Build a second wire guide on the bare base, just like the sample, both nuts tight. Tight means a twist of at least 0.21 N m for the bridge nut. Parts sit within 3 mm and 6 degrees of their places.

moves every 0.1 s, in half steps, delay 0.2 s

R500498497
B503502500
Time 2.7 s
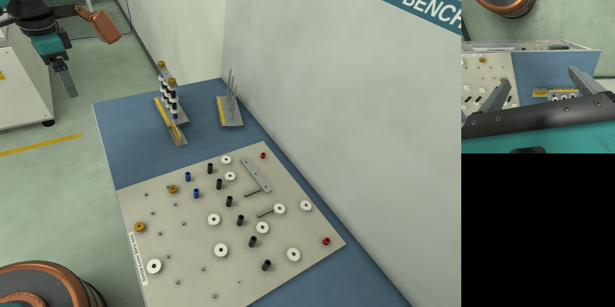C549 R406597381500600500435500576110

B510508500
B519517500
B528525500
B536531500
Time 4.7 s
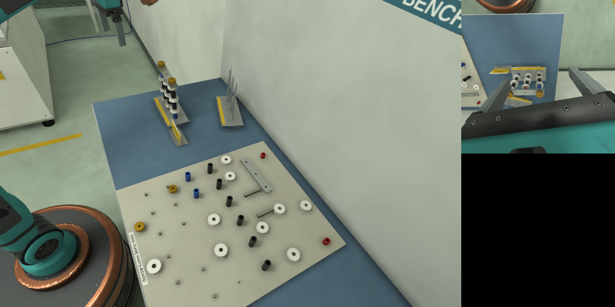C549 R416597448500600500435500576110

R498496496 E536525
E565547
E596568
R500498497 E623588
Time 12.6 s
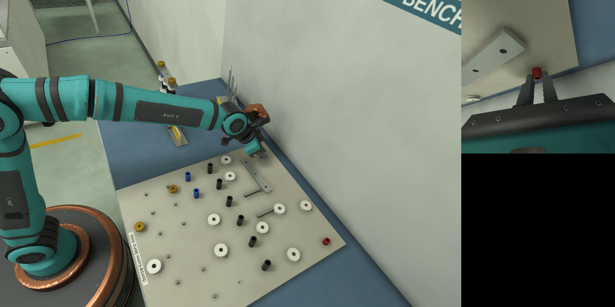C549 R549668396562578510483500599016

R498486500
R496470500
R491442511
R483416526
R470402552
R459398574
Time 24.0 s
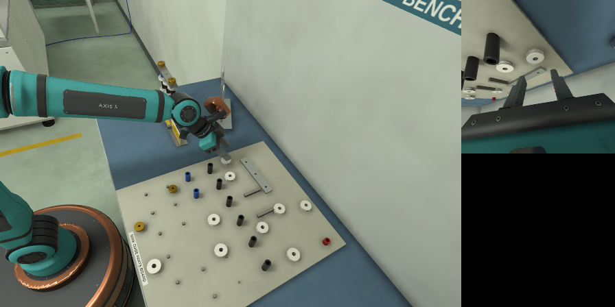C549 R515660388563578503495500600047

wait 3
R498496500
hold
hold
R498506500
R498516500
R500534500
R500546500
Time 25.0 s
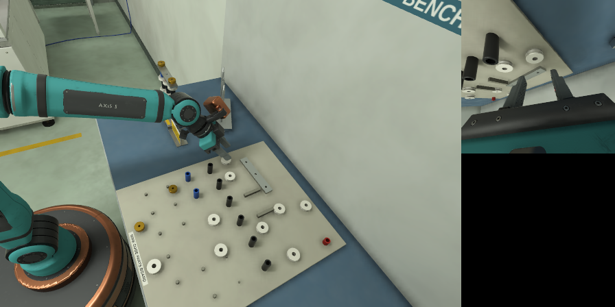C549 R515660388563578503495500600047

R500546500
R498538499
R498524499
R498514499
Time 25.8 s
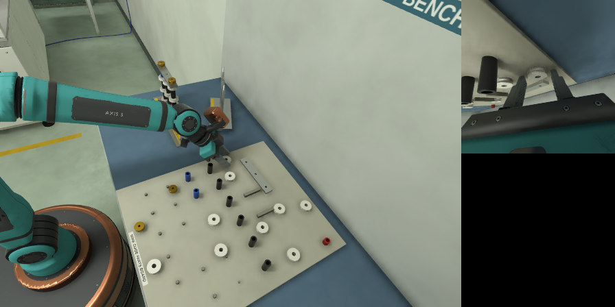C549 R515670388563578503495500600047

R498498499500500500460
R498496499500500500460
R498496500500500500460
R498496500500500500490
R498498500500500500490
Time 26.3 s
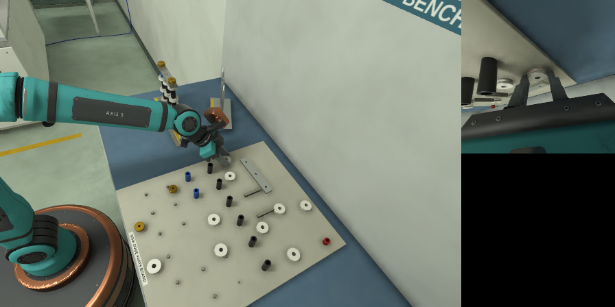C549 R515670388563578503495500600035

R498498499500500500490
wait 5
R498484500
R499466502
R498434507
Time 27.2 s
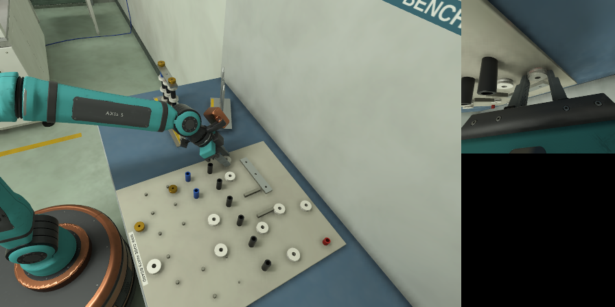C549 R515670388563578503495500600035

R496408517500502500500
R495386540
R491380564500504500500
R491384587500506500500
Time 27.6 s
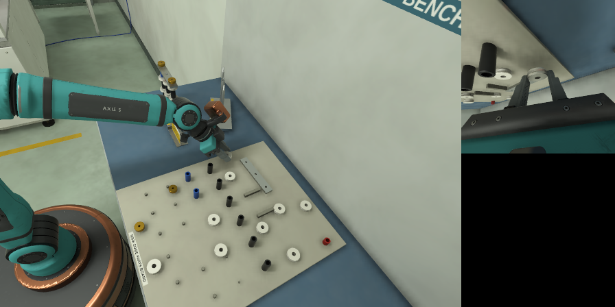C549 R515662389563578503495500600035

R488390600500506500500
R488396609500506500500
R486398612500506500500
R487400614500506500500
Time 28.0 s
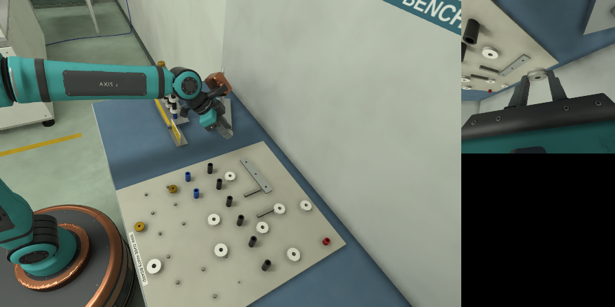C549 R514642403563578501498500600035

R487400615501506498500
R488404617501506497500
R486410620
R487426626500504500500
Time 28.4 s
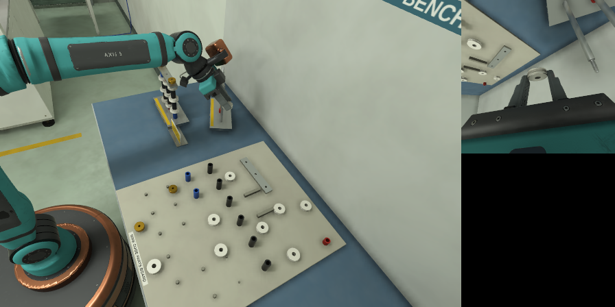C549 R512628419562578499502500600035

R485442632500504500500
R485466636500504500500
R484484637
R485502631
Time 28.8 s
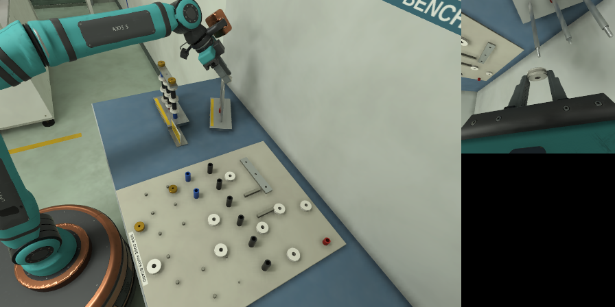C549 R510616439563578497504500600035

R486514620
R489520593
R492520565
R496512536
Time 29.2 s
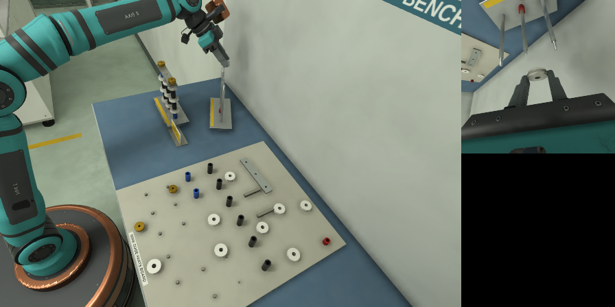C549 R508616462563578496506501600035

hold
hold
hold
hold
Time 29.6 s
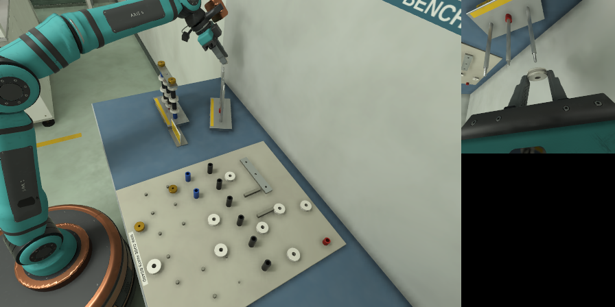C549 R507618469563578496505500600035

hold
hold
R499498496
R501498496
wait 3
R499506496
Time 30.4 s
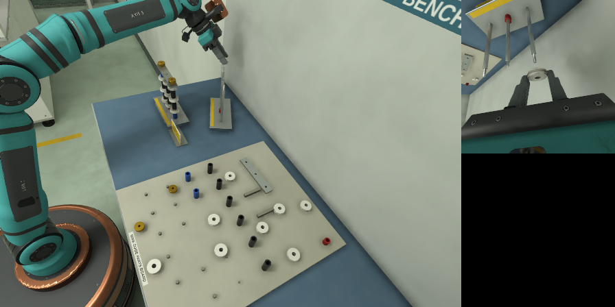C549 R508618469563578496505500600035

R499518496
R499532496
R499542496
R499544498
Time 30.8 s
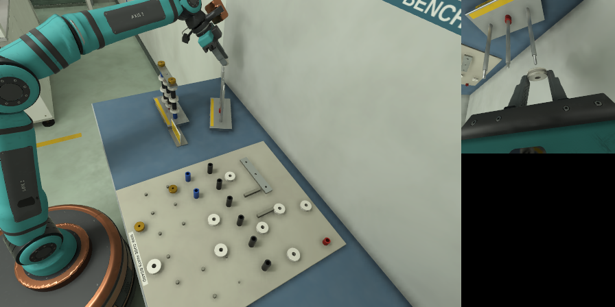C549 R508621468563578496505500600035

R499544498
R497534499
R497526499
hold
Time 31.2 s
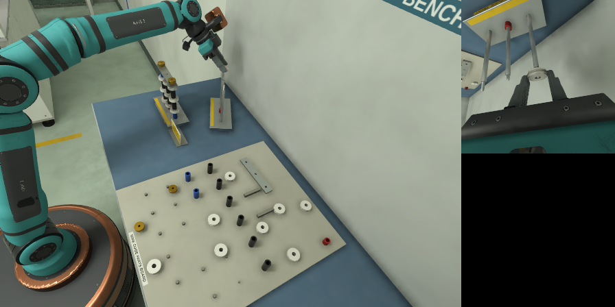C549 R508628468563578496505500600035

R499506498
hold
hold
hold
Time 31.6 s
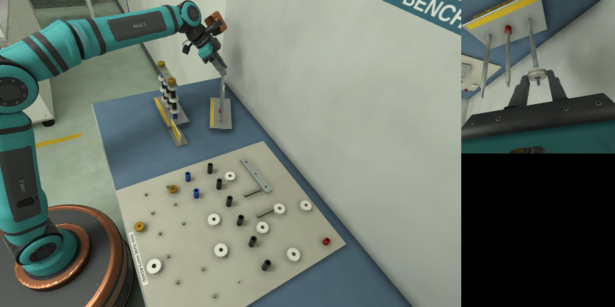C549 R507630468563578496505500600035

R499508496
R499520496
R499544498
R499564498
R499584498
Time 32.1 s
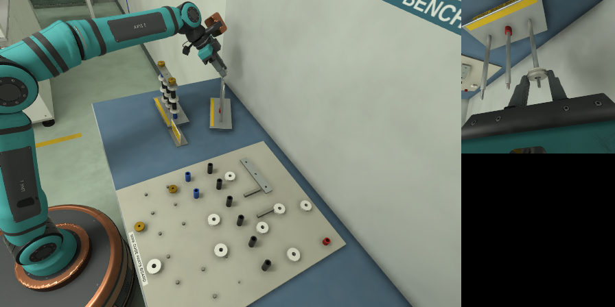C549 R507631468563578496505500600035

R499596498
R499602498
R499602498
R499598496
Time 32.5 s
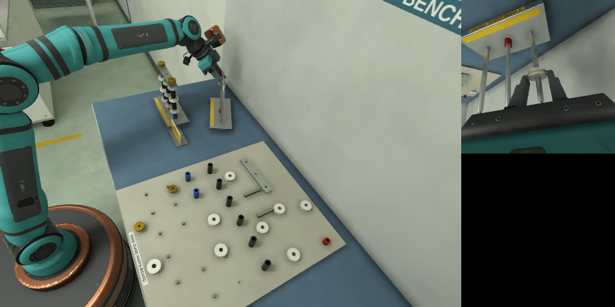C549 R508643468563578496505500600035

R499590496
R499572496
R499552496
R499530498
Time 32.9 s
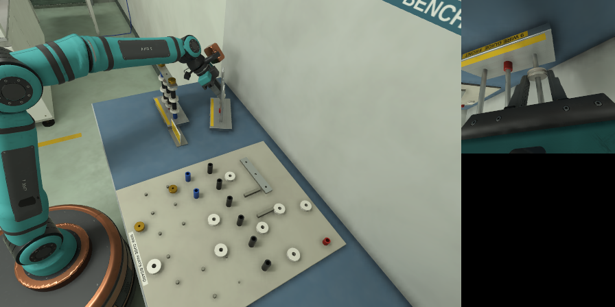C549 R507661468563578496505500600035

R499518498
hold
R499502498500500500510
R499498498500500500508
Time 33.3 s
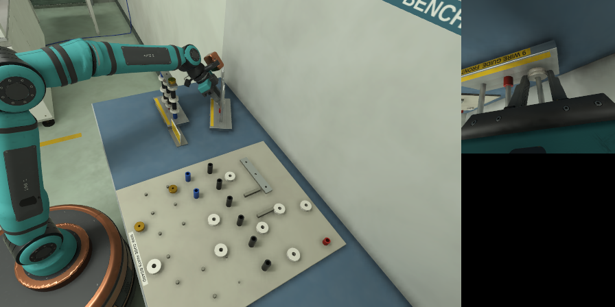C549 R507667468563578497505500600035

hold
hold
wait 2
R499486498
R499468498
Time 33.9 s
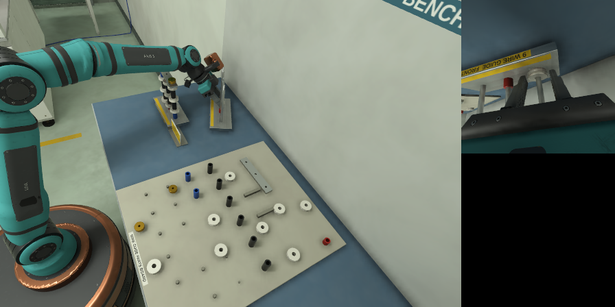C549 R508667468563578496505500600043

R499438498
R499408498
R499382498
R499364498
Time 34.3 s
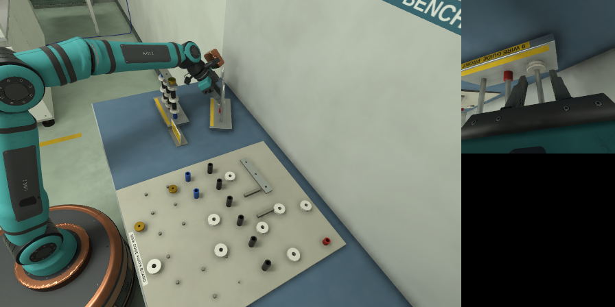C549 R508662468563578496505500600043

R499354498
R499352496
R498354494
R495362485
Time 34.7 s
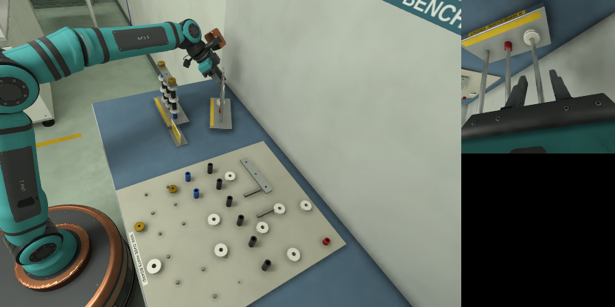C549 R508638468563578497505500600043

R488390455
R480424422
R473456391500498500500
R468478371500496500500
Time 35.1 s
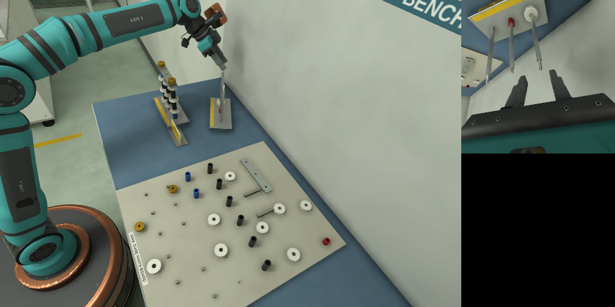C549 R507621465563578496505500600043

R467492361500496500500
R467502357500496500500
R466508355500496500500
R465516358500496500497
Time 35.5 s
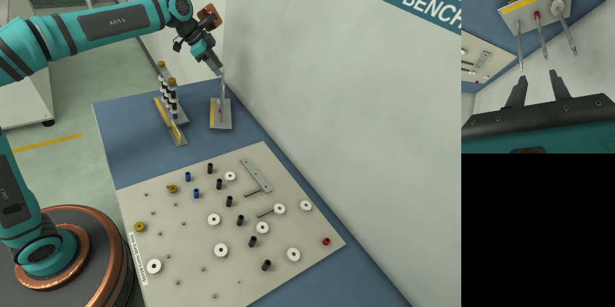C549 R502618442563578498503500600043

R465524358500496500500
R464534360500496500500
R467542364500496500500
R466550366500496500495
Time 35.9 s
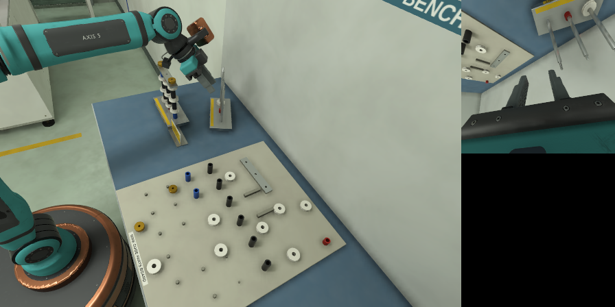C549 R497621423563578500501500600040

R467558370
R466564372498496501497
R468572376
R469576378
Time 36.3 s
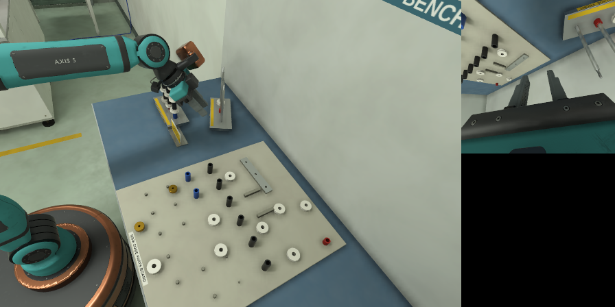C549 R492629401563578501499499600032

R470578382500498500500
R472578385500498500496
R472576394500498500500
R476572405
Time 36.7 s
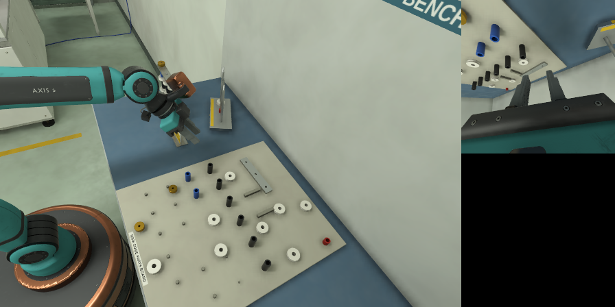C549 R488641382563578502497500600028

R479558425
R485542448
R490524469
hold
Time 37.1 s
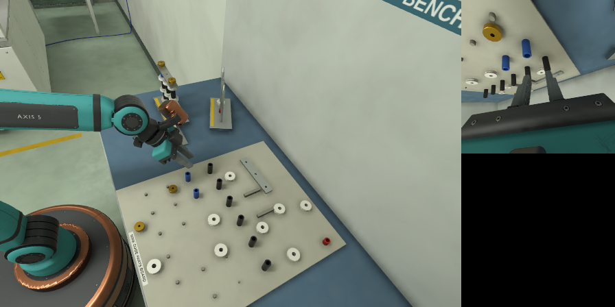C549 R484653368563578503496500600028

hold
hold
hold
R498508499500498500500
R498520500
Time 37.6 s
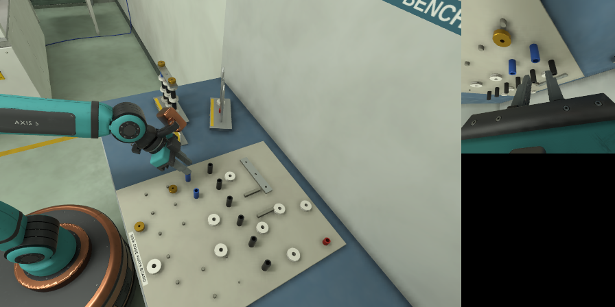C549 R484655365563578503496500600028

R498540500
R498552500500500500500
R498552500
R498542499
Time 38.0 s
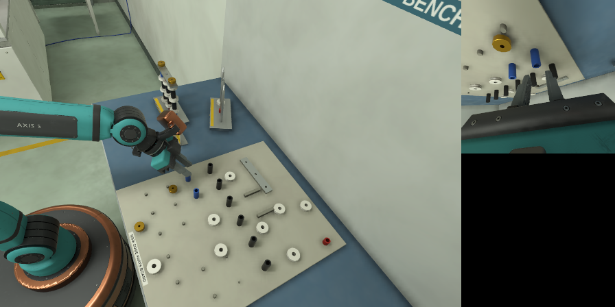C549 R484659365563578503495500600028

R498528499
R498516499
hold
hold
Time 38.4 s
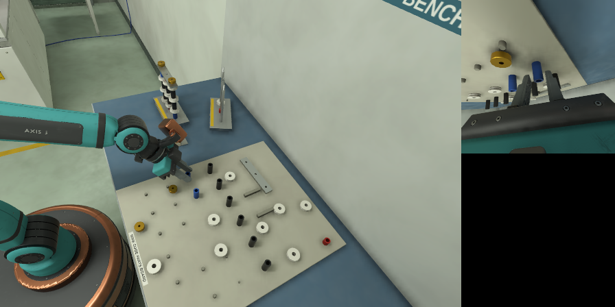C549 R484666365563578503495500600028

R500500500
R500500500500500500472
hold
R498498499
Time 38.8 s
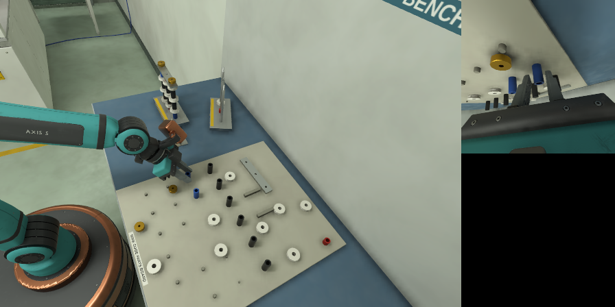C549 R484667366563578503495500600026

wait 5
R498498500
hold
hold
R498486500
R499470502
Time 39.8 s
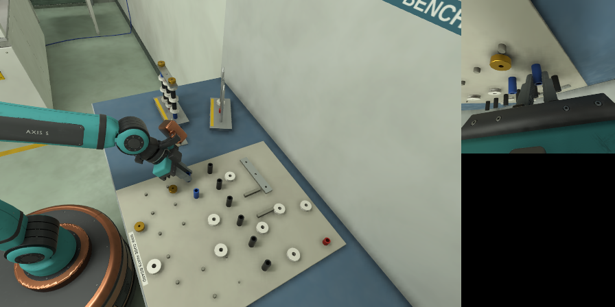C549 R484667366563578503495500600016

R504442516500498500500
R511420534500494500500
R522410565500490500500
R530412592500486500500
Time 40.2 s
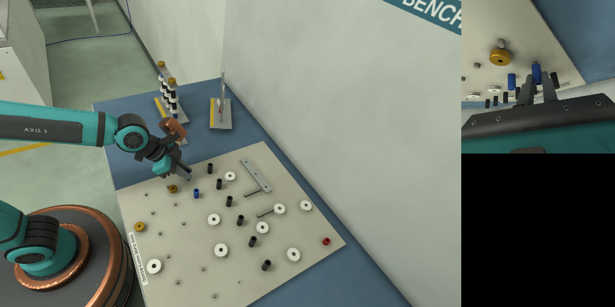C549 R484663366563578503495500600016

R537416611500484500500
R539416618502482500500
R539416621502482500500
R538416621502482500500
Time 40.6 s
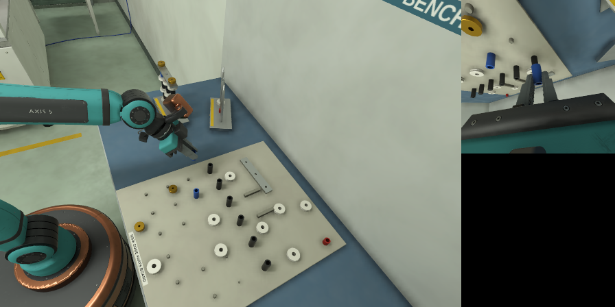C549 R488650378562578506489501599016

R539418622502480498500
R540418622502480498500
R539418621502480500500
R539418620500482500500
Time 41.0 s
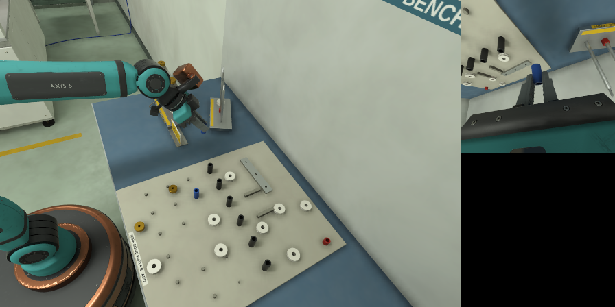C549 R495637398561578512479500598016

R540418621500482500500
R539422622502482500500
R539436618502484498500
R536454609502486498500
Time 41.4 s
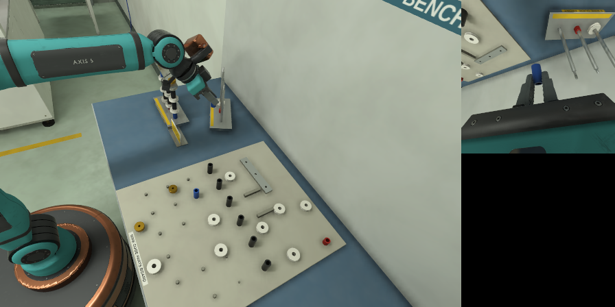C549 R501624417559578518470501595016

R529478586
R519498560
R509504533
R503502514
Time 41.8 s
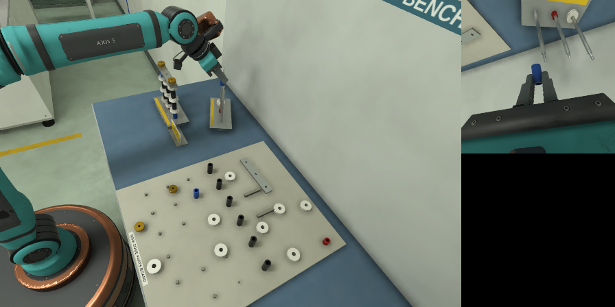C549 R508616436558578523462500593016

hold
hold
hold
R498506500
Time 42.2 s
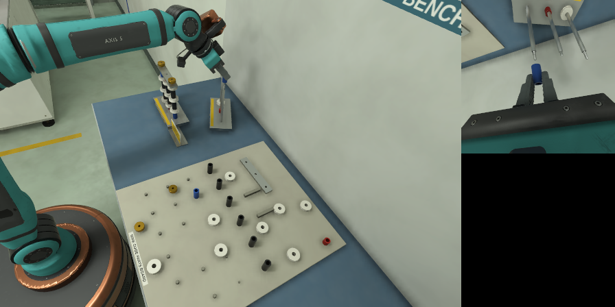C549 R509617439558578524462500592016

R498514500
R498528498
R498536498
R498540498
R498536500
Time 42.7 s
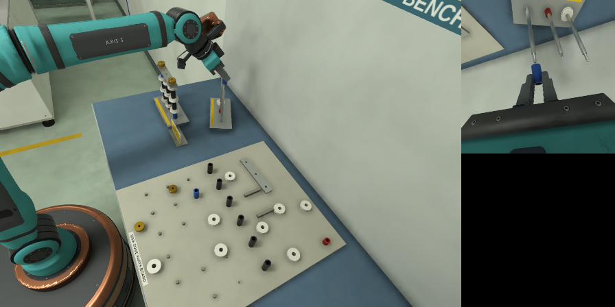C549 R509619439558578524462500592016

R498528500
R498522500
hold
R498506498
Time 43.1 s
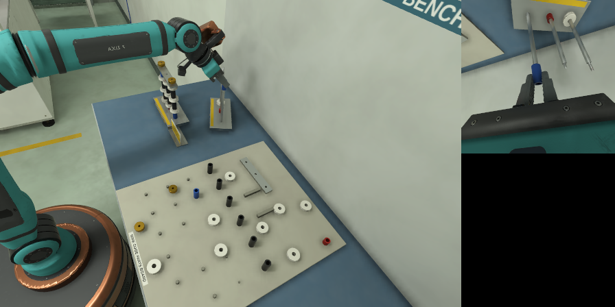C549 R509625439558578524462500592016

hold
hold
hold
R498506500
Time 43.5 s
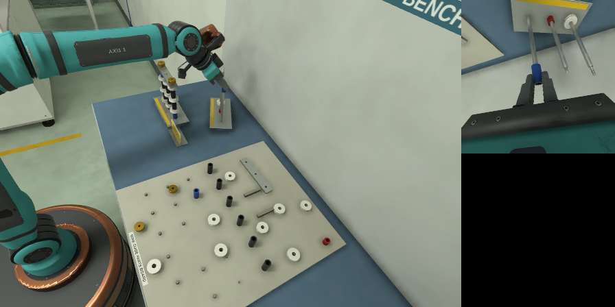C549 R509627439558578524462500592016

R498520500
R498544500
R498566500
R498584498
R498596498
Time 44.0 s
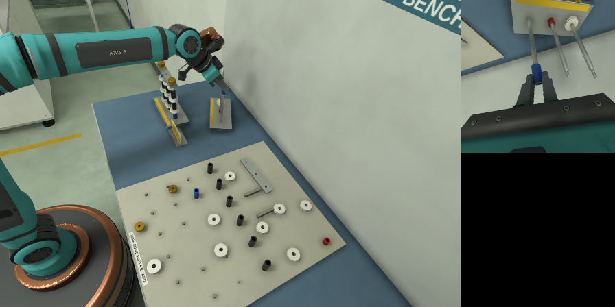C549 R509632439558578524462500592016

R498600498
R498602500
R498598498
R498592500
